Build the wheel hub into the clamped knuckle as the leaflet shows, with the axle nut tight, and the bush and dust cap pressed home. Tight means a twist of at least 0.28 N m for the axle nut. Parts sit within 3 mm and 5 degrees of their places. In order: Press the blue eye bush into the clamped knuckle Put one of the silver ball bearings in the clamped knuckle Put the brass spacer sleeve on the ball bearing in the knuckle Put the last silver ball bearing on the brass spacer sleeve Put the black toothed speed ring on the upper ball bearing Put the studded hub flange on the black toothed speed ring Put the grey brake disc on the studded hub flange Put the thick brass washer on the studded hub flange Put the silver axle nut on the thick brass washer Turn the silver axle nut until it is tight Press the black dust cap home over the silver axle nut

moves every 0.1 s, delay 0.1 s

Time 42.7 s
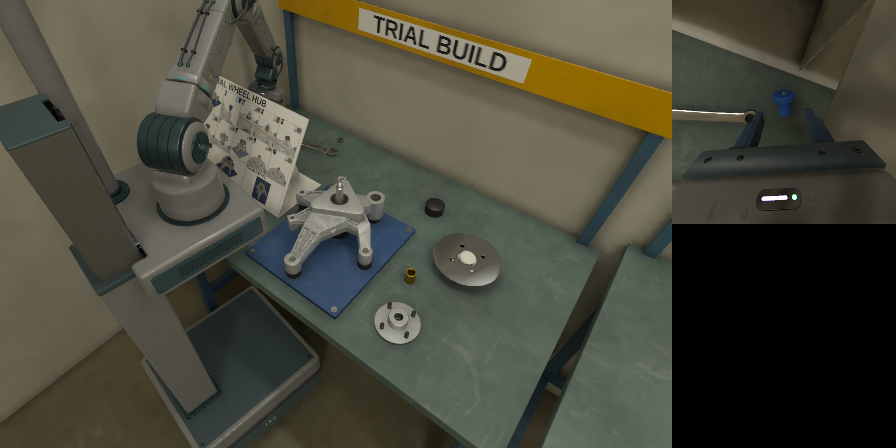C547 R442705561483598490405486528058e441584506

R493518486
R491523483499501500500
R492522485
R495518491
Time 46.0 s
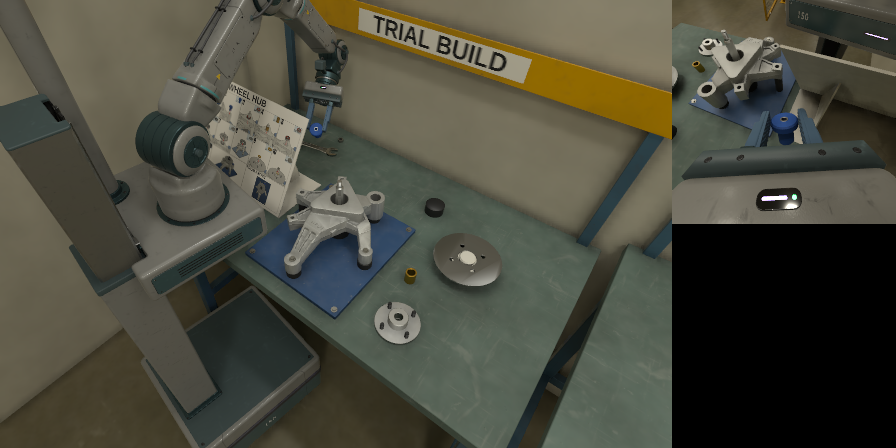C547 R494672497478558422403496525039e463578494

R539500455484497502500
R539501455484497502500
R540502456485498502500
R540504456485498502500
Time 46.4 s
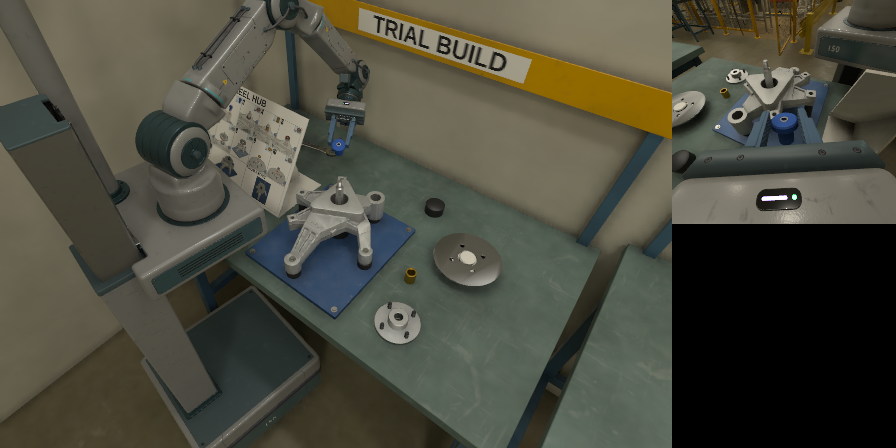C547 R510672479479539410402498522039e472587494

R539505456485497502500e520529500
R538507457486497502500
R537507459486497502500
R532506465488498501500
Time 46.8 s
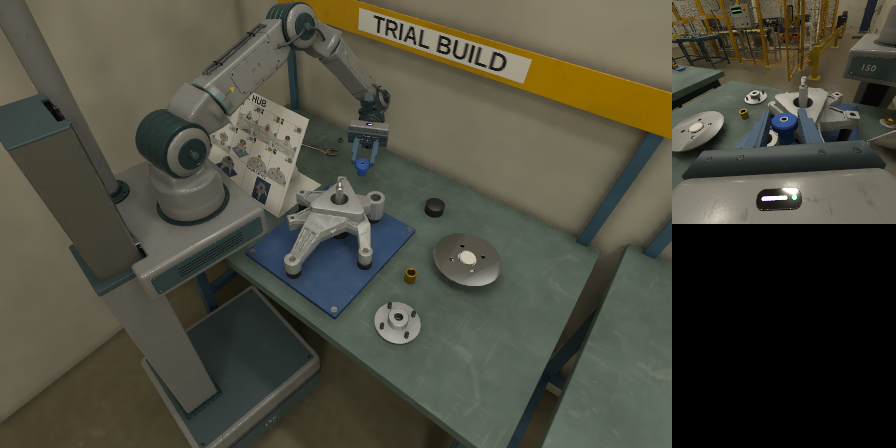C547 R525674461481519404402499519039e480599492

R524504474491498501500
R514502485495498501500
hold
R501500499
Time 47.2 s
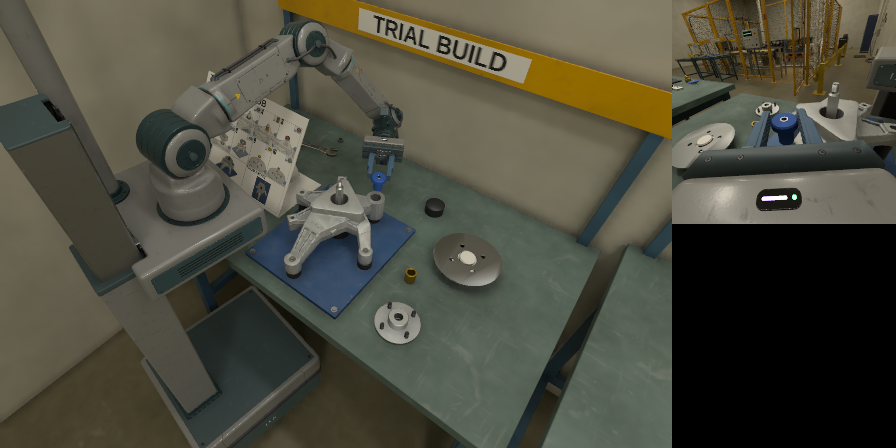C547 R532675454483511402402499517039e484606491

hold
hold
R499512501
R498522503
R498527503
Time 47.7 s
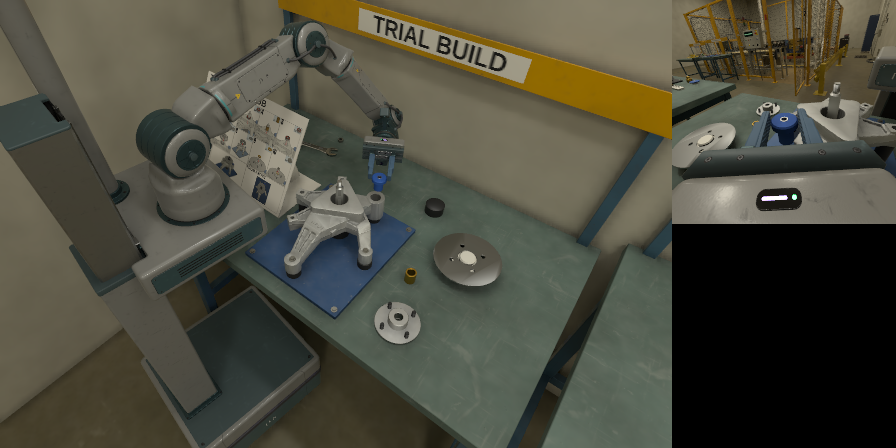C547 R532680454483511402401499517039e485609491

R499523502
R499520500
R500517500
R500516500
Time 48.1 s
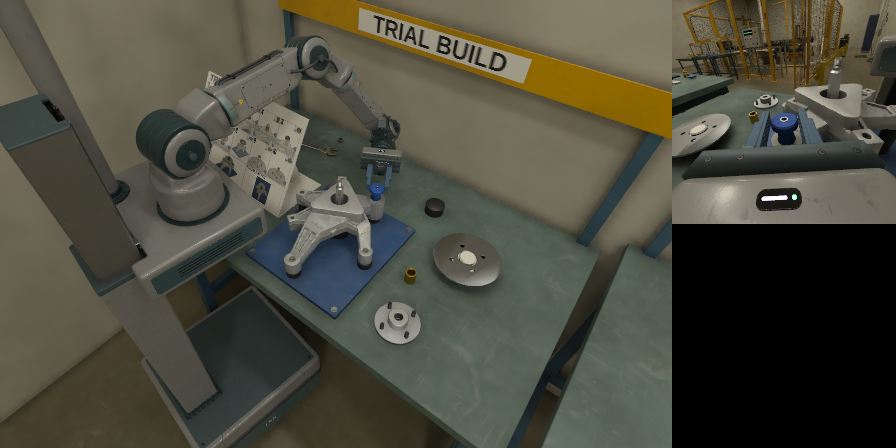C547 R531687455483510402401499517039e486616492

R500515499
R500514499
R500512499
R500512499501500500500
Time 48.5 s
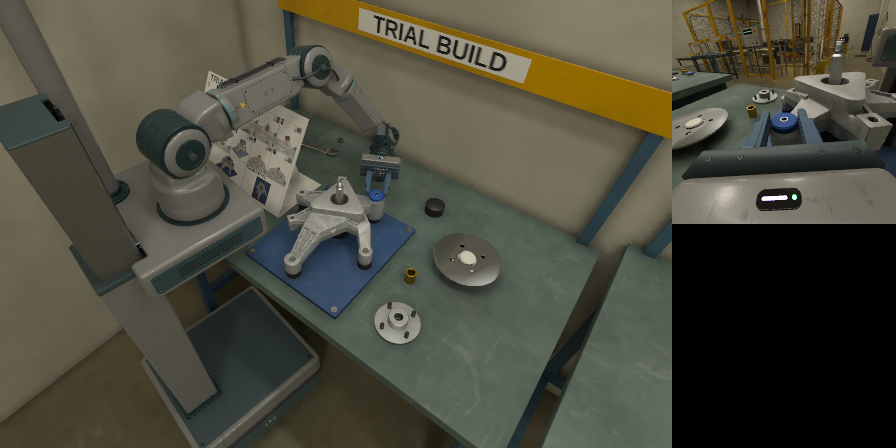C547 R531692455483509402401500517039e487621492

hold
hold
hold
R501507499
R501504499
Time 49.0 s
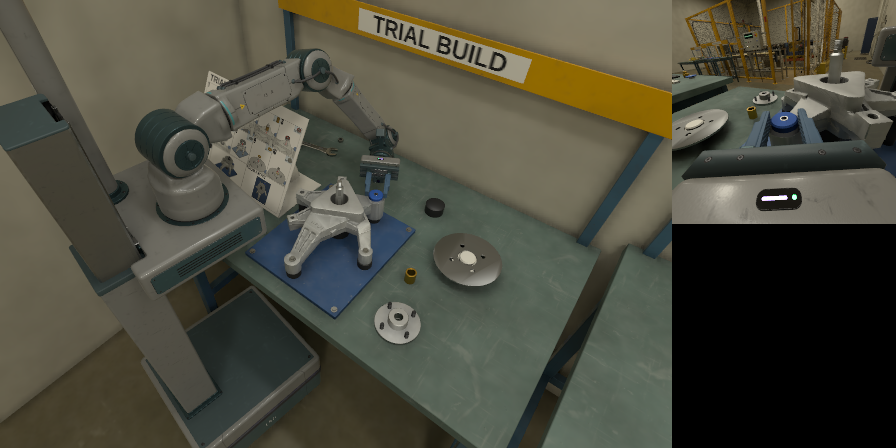C547 R531692455483508402401500517039e487622492

R501501499
R501499499
R501498499
hold
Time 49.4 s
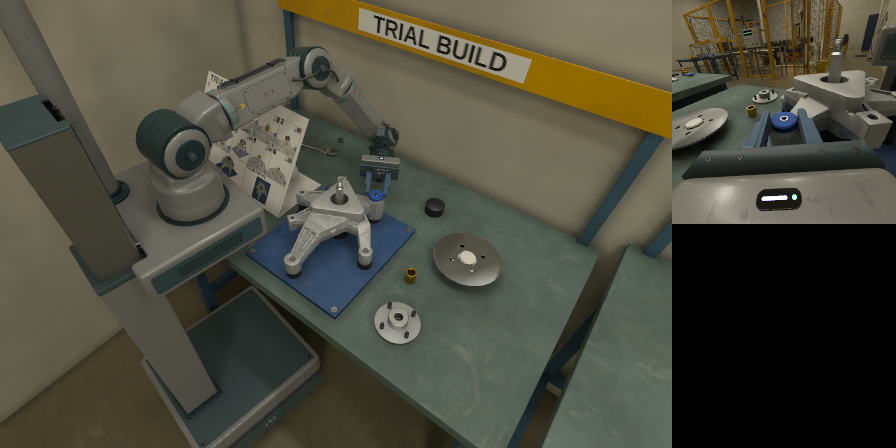C547 R531692455483510402401500517039e487620492

hold
R500500500500500500500
hold
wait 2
R500500499500500500526
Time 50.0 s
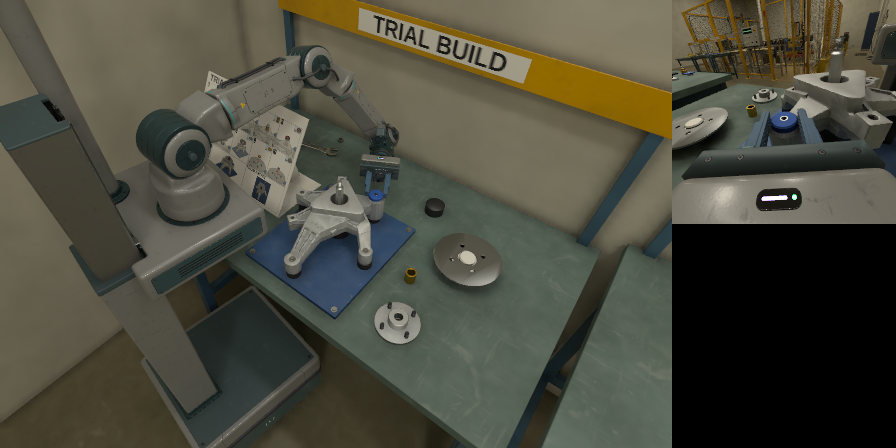C547 R531692455483511402402500517039e487620492

hold
hold
hold
R497497500
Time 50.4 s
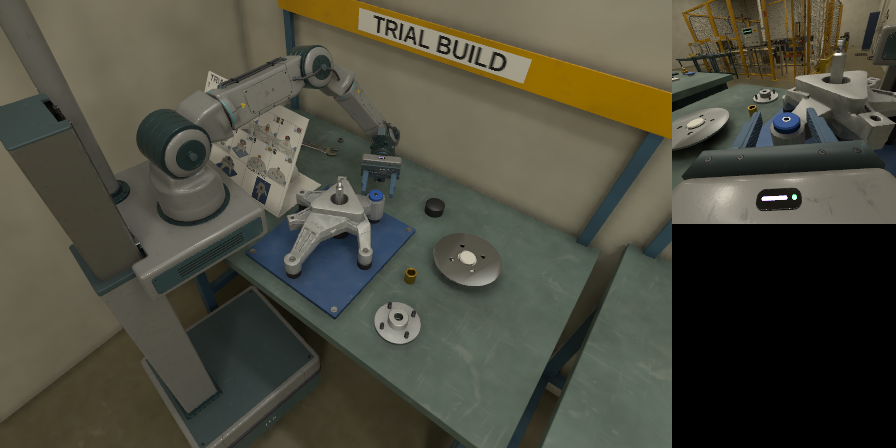C547 R532692455483511402401501517064e487619492

R498486502
R500472504500499501503
R501461506501497501500
R501459506504491502500
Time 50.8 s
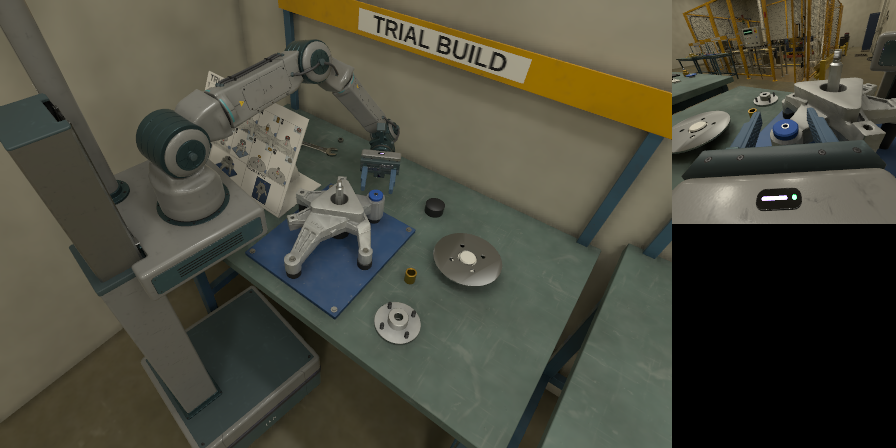C547 R531682456485511402401499515068e485611492

R502464505508481505500
R503471504511472507500
R503472504513468508500
R502471505513468509500
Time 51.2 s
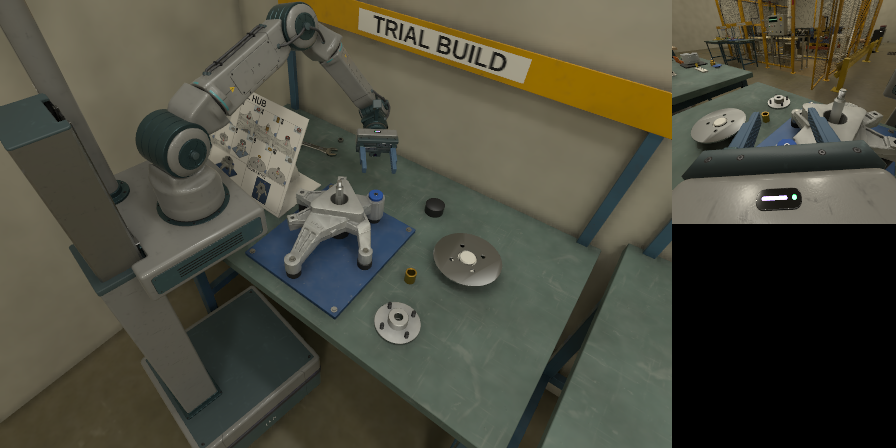C547 R533670458511522403401492487068e472585492

R502471506513468509500
R501473507513467508500
R500476508513467508500
R497478509513468508500
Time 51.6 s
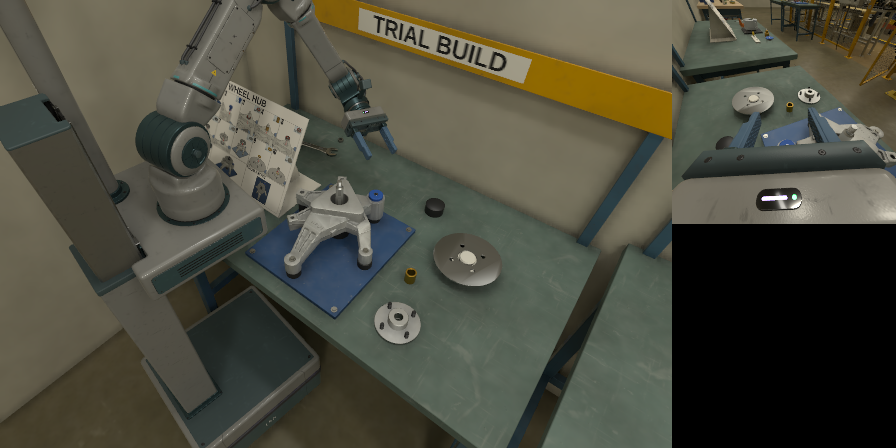C547 R533659460549542423419488442068e458559480

R492478512513469509500
R485480514512470508500
R479489516511472507500
R478498516510476507500
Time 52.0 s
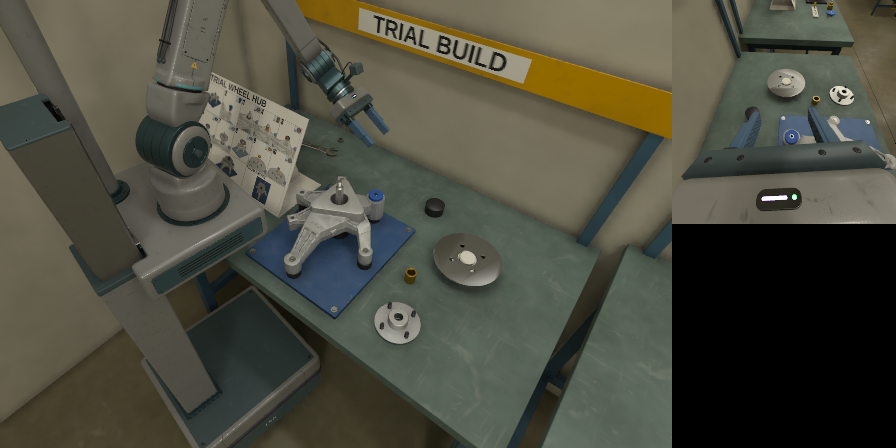C547 R529651465569559458453493412068e445542461

R482502513508482506500
R488502507505488503500
R494501503
hold
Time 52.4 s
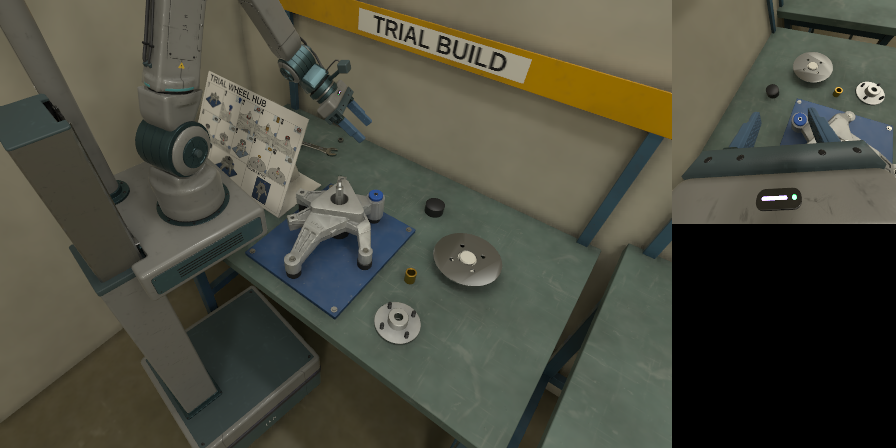C547 R522651469572567481475500403068e441538453

R501500501500500501500
hold
hold
hold
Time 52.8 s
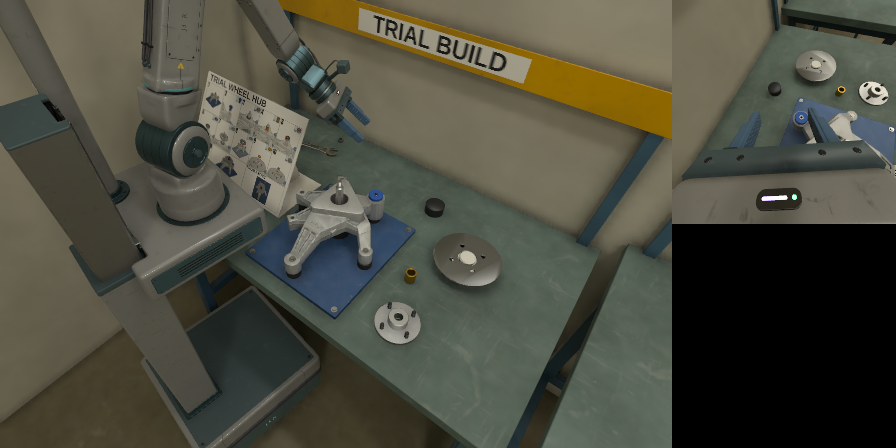C547 R522651470572567481475500403068e441538453

B498500500
B490500500
B478500500
B464500500
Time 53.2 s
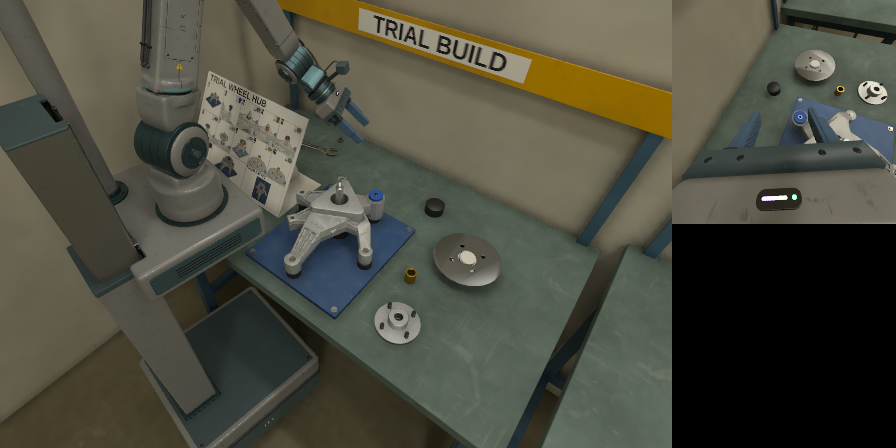C547 R520651468571567481475499403068e438538450

B452500500
B442500500
B436500500
B433500500
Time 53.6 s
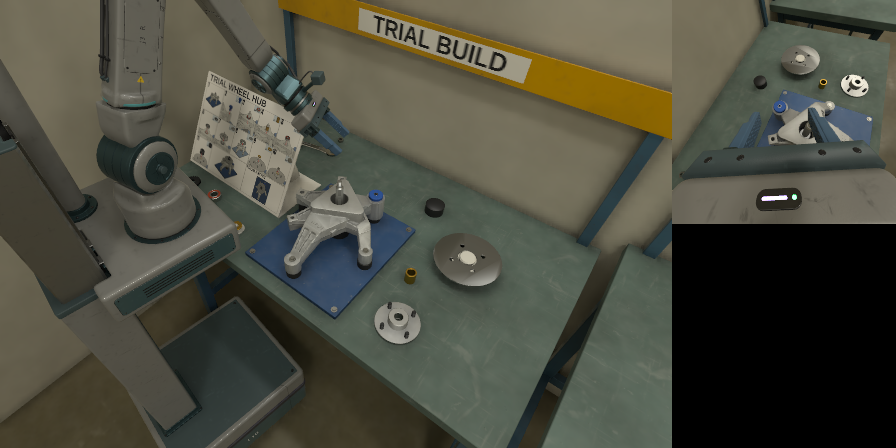C547 R503651453572567481475500403068e421538436

B432500500
B435500500
B440500500
B449500501
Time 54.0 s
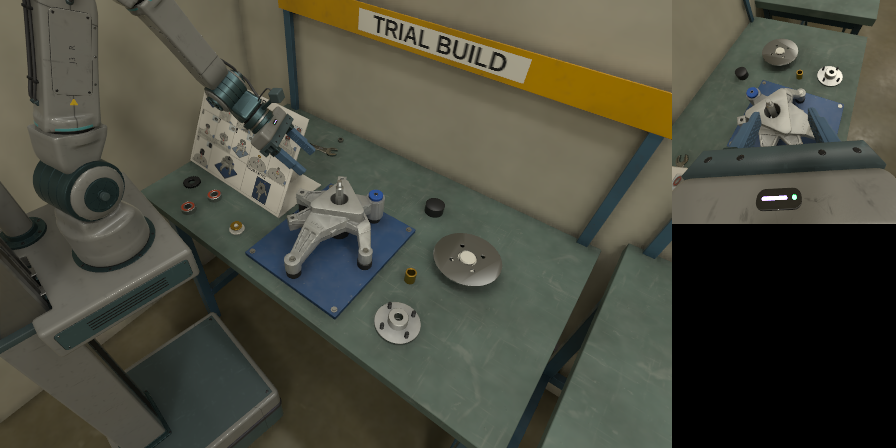C547 R483651435572567481475500403068e402538418

B459500501
B472500500
B486500500
R501501501500500500500
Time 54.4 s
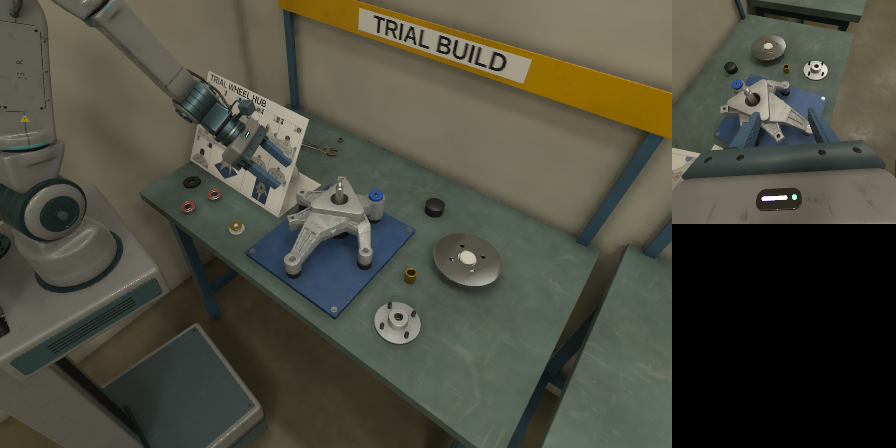C547 R473651426572567481475500403068e392538409

hold
hold
hold
hold
